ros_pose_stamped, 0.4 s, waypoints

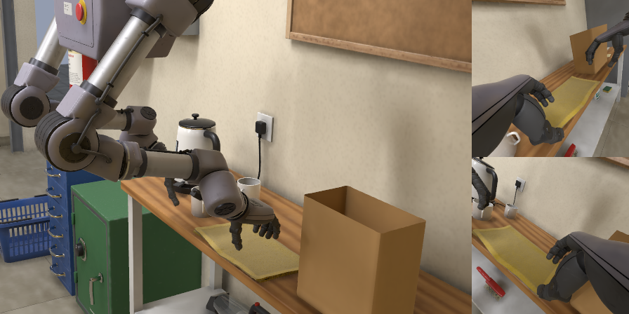R 239 -180 863, 20 24 -95, 94 23 26, 52, tips 15 13 124, 23 80 125, 5 80 125, -14 81 122, -35 81 110. L 235 101 862, 3 -43 -90, -84 48 -26, 53, tips 15 -13 124, 24 -80 125, 5 -80 125, -14 -80 122, -35 -80 110. Base. Camera -499 -1235 1453, 52 80 -30, 84 -54 4
right_pose: {position: {x: 0.2393, y: -0.1798, z: 0.8627}, orientation: {x: 0.598, y: 0.785, z: 0.160, w: 0.007}}
right_gripper: {position: 0.0519}
right_thumb: {thumb_x: 0.0150, thumb_y: 0.0133, thumb_z: 0.1242}
right_index: {index_x: 0.0235, index_y: 0.0800, index_z: 0.1255}
right_middle: {middle_x: 0.0050, middle_y: 0.0803, middle_z: 0.1254}
right_ring: {ring_x: -0.0138, ring_y: 0.0805, ring_z: 0.1219}
right_little: {little_x: -0.0352, little_y: 0.0809, little_z: 0.1095}
left_pose: {position: {x: 0.2355, y: 0.1005, z: 0.8622}, orientation: {x: 0.469, y: -0.855, z: 0.202, w: 0.094}}
left_gripper: {position: 0.0525}
left_thumb: {thumb_x: 0.0151, thumb_y: -0.0127, thumb_z: 0.1244}
left_index: {index_x: 0.0235, index_y: -0.0802, index_z: 0.1255}
left_middle: {middle_x: 0.0050, middle_y: -0.0803, middle_z: 0.1252}
left_ring: {ring_x: -0.0138, ring_y: -0.0804, ring_z: 0.1217}
left_little: {little_x: -0.0350, little_y: -0.0803, little_z: 0.1096}
base: {forward: 0.0000, left: 0.0000, turn_left: 0.000}

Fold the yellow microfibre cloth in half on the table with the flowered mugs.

right_pose: {position: {x: 0.2371, y: -0.1796, z: 0.8935}, orientation: {x: 0.593, y: 0.789, z: 0.163, w: 0.004}}
right_gripper: {position: 0.0525}
right_thumb: {thumb_x: 0.0149, thumb_y: 0.0134, thumb_z: 0.1242}
right_index: {index_x: 0.0239, index_y: 0.0809, index_z: 0.1255}
right_middle: {middle_x: 0.0050, middle_y: 0.0805, middle_z: 0.1254}
right_ring: {ring_x: -0.0133, ring_y: 0.0807, ring_z: 0.1218}
right_little: {little_x: -0.0347, little_y: 0.0802, little_z: 0.1098}
left_pose: {position: {x: 0.2334, y: 0.1004, z: 0.8930}, orientation: {x: 0.458, y: -0.858, z: 0.206, w: 0.104}}
left_gripper: {position: 0.0527}
left_thumb: {thumb_x: 0.0152, thumb_y: -0.0128, thumb_z: 0.1244}
left_index: {index_x: 0.0238, index_y: -0.0802, index_z: 0.1255}
left_middle: {middle_x: 0.0050, middle_y: -0.0804, middle_z: 0.1252}
left_ring: {ring_x: -0.0142, ring_y: -0.0806, ring_z: 0.1218}
left_little: {little_x: -0.0354, little_y: -0.0804, little_z: 0.1096}
base: {forward: 0.0001, left: 0.0000, turn_left: 0.000}
